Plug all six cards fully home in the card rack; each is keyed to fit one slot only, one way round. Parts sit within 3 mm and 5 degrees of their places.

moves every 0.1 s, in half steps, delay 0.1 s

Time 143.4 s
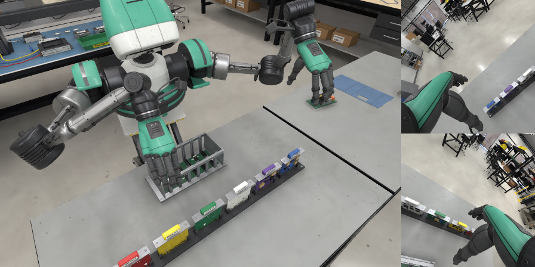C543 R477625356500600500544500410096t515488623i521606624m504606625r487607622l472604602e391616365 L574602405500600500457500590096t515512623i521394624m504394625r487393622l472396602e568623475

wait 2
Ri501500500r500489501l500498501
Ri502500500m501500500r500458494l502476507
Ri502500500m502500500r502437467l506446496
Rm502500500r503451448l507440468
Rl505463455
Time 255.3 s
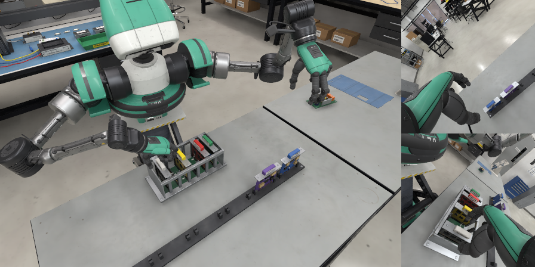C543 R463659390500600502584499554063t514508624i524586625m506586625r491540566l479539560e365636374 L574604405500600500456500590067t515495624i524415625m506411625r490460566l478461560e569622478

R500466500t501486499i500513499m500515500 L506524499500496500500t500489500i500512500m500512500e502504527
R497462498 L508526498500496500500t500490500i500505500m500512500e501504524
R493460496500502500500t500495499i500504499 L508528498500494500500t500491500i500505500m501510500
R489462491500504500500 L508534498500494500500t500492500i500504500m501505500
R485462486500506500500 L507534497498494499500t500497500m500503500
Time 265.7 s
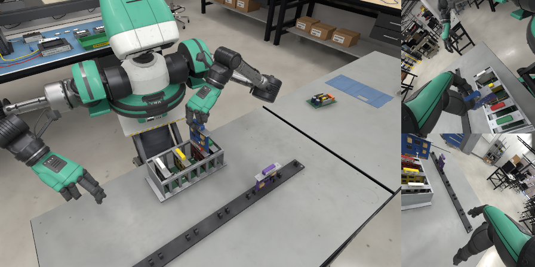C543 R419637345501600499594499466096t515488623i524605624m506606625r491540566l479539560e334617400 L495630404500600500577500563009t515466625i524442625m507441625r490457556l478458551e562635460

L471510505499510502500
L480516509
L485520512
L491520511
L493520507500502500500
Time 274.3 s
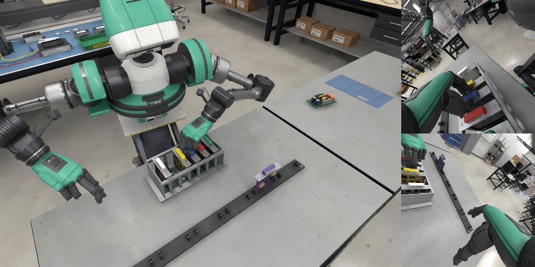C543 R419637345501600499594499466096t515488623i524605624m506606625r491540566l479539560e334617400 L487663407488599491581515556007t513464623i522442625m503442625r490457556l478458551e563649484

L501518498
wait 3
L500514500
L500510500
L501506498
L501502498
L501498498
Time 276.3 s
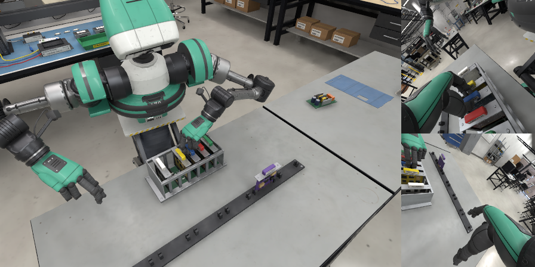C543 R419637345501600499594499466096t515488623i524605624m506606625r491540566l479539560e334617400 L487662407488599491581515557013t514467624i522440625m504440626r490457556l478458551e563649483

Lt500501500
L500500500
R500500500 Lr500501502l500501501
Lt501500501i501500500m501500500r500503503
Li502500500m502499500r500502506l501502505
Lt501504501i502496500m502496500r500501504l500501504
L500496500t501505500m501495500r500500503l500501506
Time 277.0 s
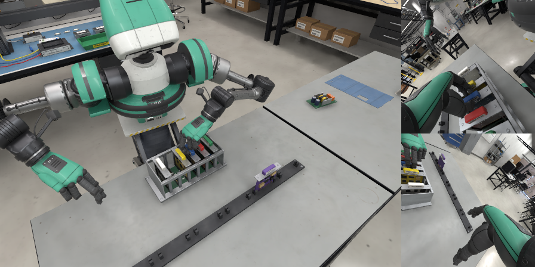C543 R419637345501600499594499466096t515488623i524605624m506606625r491540566l479539560e334617400 L487662407488599491581515557016t514468624i523438626m505438625r490460561l479460554e563649483

L501490498r500500502l500501504
L500484500r500500502l501501503
L500480500i500499500r500500502
L499476502r500500502
L499472502r500500502l500500501
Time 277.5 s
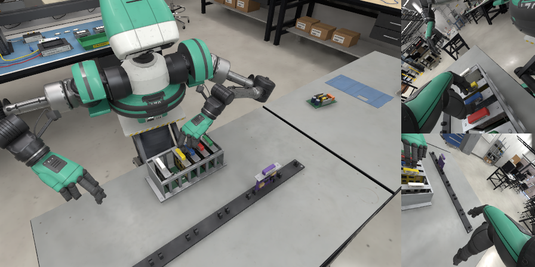C543 R419637345501600499594499466096t515488623i524605624m506606625r491540566l479539560e334617400 L487659407488599491581514557025t515473624i524433626m506433625r490460564l479461559e563649482

L500470500
L504470498502498501500
L509472496503494499500
L515476495501492498500
L519482493500488500500
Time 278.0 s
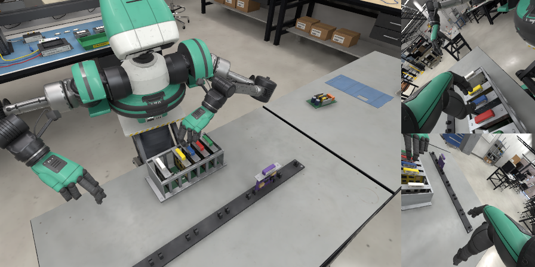C543 R419637345501600499594499466096t515488623i524605624m506606625r491540566l479539560e334617400 L488652406489599492580514559025t515473624i524433626m506433625r490460566l479461560e563647478

L524488491502484501500
L530494490503480499500
L533500488503478499500
L539502486503474499500
L542502486503472499500
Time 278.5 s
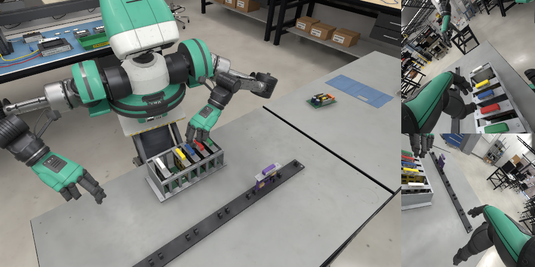C543 R419637345501600499594499466096t515488623i524605624m506606625r491540566l479539560e334617400 L495650404490599492569513571025t515473624i524433626m506433625r490460566l479461560e565644481

L543500487503470499500
L544500485503468499500
L548500483503466499500
L553500483504464498500
L555498483504464498500
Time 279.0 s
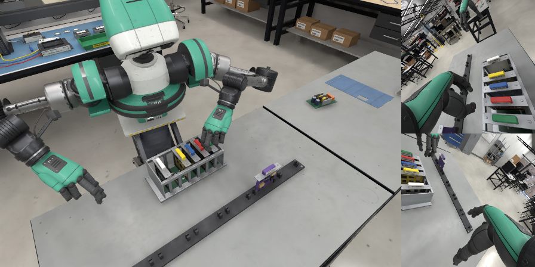C543 R419637345501600499594499466096t515488623i524605624m506606625r491540566l479539560e334617400 L506650400492599492550511586025t515473624i524433626m506433625r490460566l479461560e566640487

L557498481504462498500
L557498481503462499500
L558498482503462499500
L557498484504462498500
L555498483504462498500
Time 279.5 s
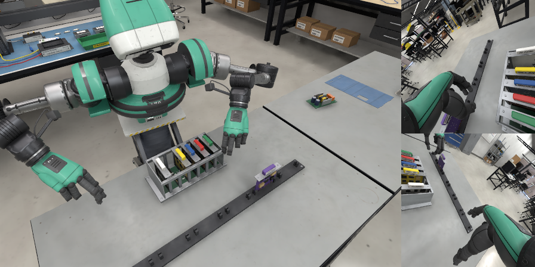C543 R419637345501600499594499466096t515488623i524605624m506606625r491540566l479539560e334617400 L522650395495600494516507598025t515473624i524433626m506433625r490460566l479461560e567637490

L554500482504462498500
L553500479504462498500
L552502480504462498500
L551502482503464499500
L548500483503466499500
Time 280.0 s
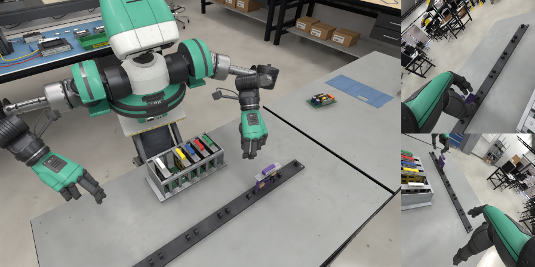C543 R419637345501600499594499466096t515488623i524605624m506606625r491540566l479539560e334617400 L536650391498600496483503598025t515473624i524433626m506433625r490460566l479461560e567637487

L547500485504468498500
L544498482504470498500
L541502483504472498500
L540502485503474499500
L535504489501478498500
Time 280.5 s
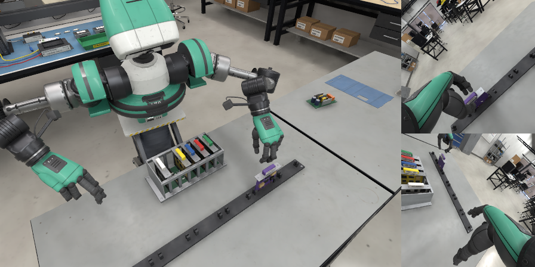C543 R419637345501600499594499466096t515488623i524605624m506606625r491540566l479539560e334617400 L547651386500600499457501590025t515473624i524433626m506433625r490460566l479461560e566638481

L530508490501480498500
L524514491501484498500
L521520492501488498500
L515524495501492498500
L508526498500494500500
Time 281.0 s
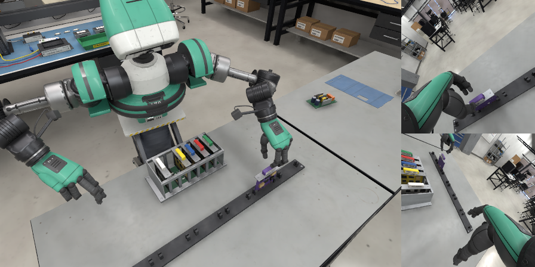C543 R419637345501600499594499466096t515488623i524605624m506606625r491540566l479539560e334617400 L554654384500600500445500583025t515473624i524433626m506433625r490460566l479461560e566639479

L504526500
L502526501
L501526503
L499524502
L500522500
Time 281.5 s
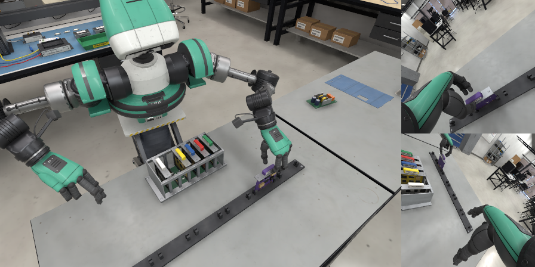C543 R419637345501600499594499466096t515488623i524605624m506606625r491540566l479539560e334617400 L555661384500600500443500582025t515473624i524433626m506433625r490460566l479461560e566641481

L498516499
L500510500
L500504500
hold
hold
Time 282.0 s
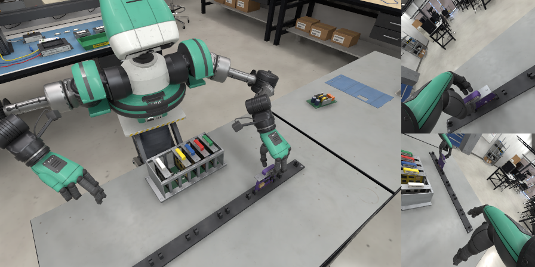C543 R419637345501600499594499466096t515488623i524605624m506606625r491540566l479539560e334617400 L555664384500600500443500582025t515473624i524433626m506433625r490460566l479461560e565642482

hold
Lt500496500i500506500m500505500
hold
Lt500496500i500506500m500505500
Lt500496500i500506500m500505500
Li500506500m500505500
Lt500496500i500507499m500505500
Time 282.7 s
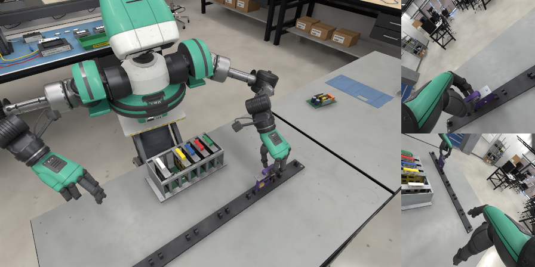C543 R419637345501600499594499466096t515488623i524605624m506606625r491540566l479539560e334617400 L555664384500600500443500582014t515469624i524440626m506439625r490460566l479461560e565642482

Lt500501500i500501499m500505500
Lt500495499i499504499m500501499
Lt501489497i498505498m500502498r500499498l500499498
Lt501485495i498508497m500504497r500500497l501500497
Lm500505497l501500497
Lt501486496i499509497m500506497r500500497l501500497
